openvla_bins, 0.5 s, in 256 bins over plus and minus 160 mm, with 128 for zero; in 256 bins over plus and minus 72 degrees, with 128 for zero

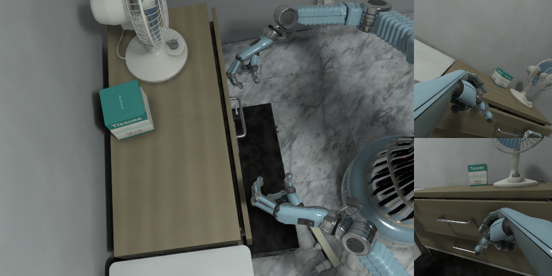R 143 -195 1335, 22 87 45, -97 23 3, 40, tips 16 61 127, 26 118 127, 7 117 127, -9 63 71, -20 61 63. L 181 114 1026, -12 -75 65, 98 -19 -4, 60, tips 16 -50 128, 25 -127 128, 7 -127 127, -9 -63 71, -20 -61 62. Camera 1269, -11 -35 -93

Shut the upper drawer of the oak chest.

113 131 129 128 128 128 98 128 128 128 128 128 128 128 129 128 128 128 128 128 128 128 128 129 128 128 128 128 143 128 128 128 128 128 128 128 128 128 128 128 128 128 128 128
